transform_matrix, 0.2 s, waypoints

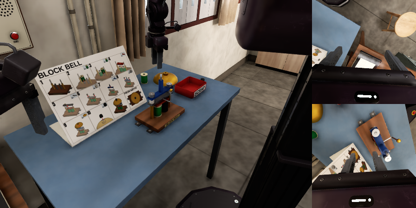R 415 -201 1053, 0 0 -100, -65 76 0, 43. L 450 440 1158, 0 0 -100, 0 100 0, 110. Base. Camera 180 572 1382, 25 -79 -56, -96 -29 0
right matrix: -0.757 -0.654 0.002 0.415 -0.654 0.757 -0.002 -0.201 0.000 -0.002 -1.000 1.053; gripper: 0.043
left matrix: -1.000 0.000 -0.002 0.450 0.000 1.000 0.000 0.440 0.002 0.000 -1.000 1.158; gripper: 0.110
base: 0.000 0.000 0.000

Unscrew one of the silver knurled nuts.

right matrix: -0.880 -0.475 0.000 0.409 -0.475 0.880 -0.003 -0.148 0.001 -0.002 -1.000 1.058
left matrix: -1.000 0.000 -0.002 0.451 0.000 1.000 -0.001 0.441 0.002 -0.001 -1.000 1.158
